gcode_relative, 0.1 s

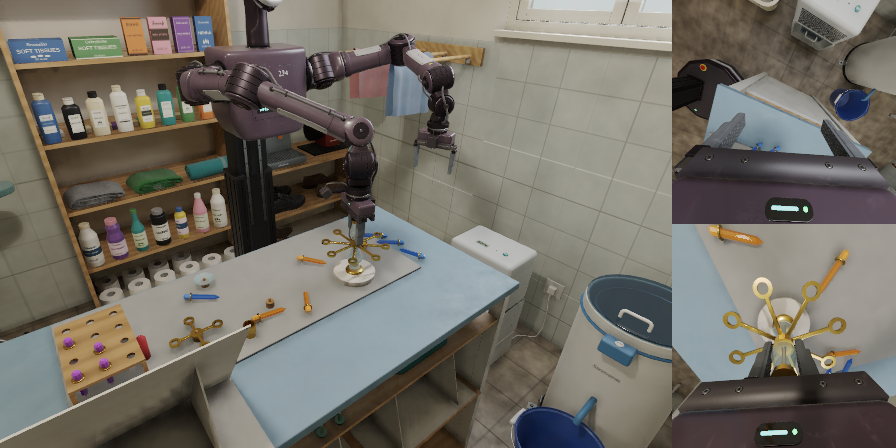R 592 -34 953, 0 0 -100, -97 26 0, 31. L 489 390 1024, 0 0 -100, 94 34 0, 110. Base. Camera 1290 -660 1521, -68 54 -49, 62 79 1

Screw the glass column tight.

T1 G91 G1 X0.0 Y0.0 Z0.0 A0.0 B0.0 C-12.2 S17.4
